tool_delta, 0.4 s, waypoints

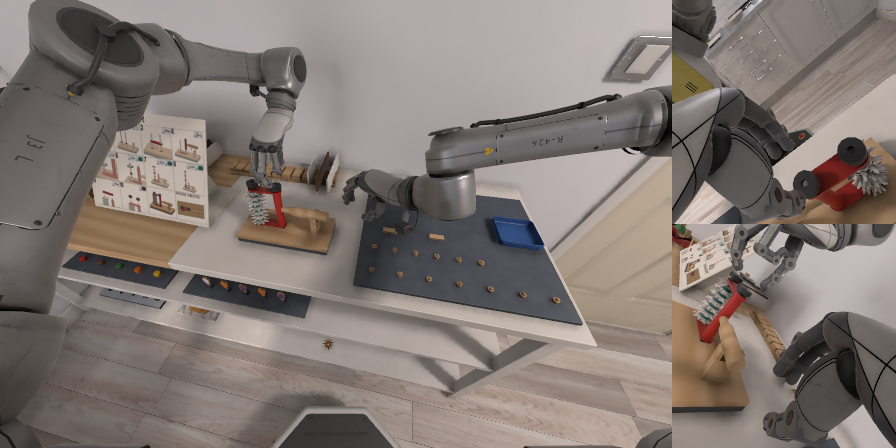R 53 396 439, -28 91 31, -62 -42 66, 40, tips 14 23 134, 26 79 135, 7 79 136, -11 43 71. L -156 337 490, -1 100 -8, 28 8 96, 44, tips 14 -21 134, 25 -81 135, 7 -81 135, -11 -44 71. Base. Head 0 46. Camera 529, 0 72 70, 100 0 0

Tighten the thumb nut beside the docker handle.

R500500500500500500501t500499500r500500500 L503507502501499487501t500500500i500500500m500500500r500500500 B500500500 E500500
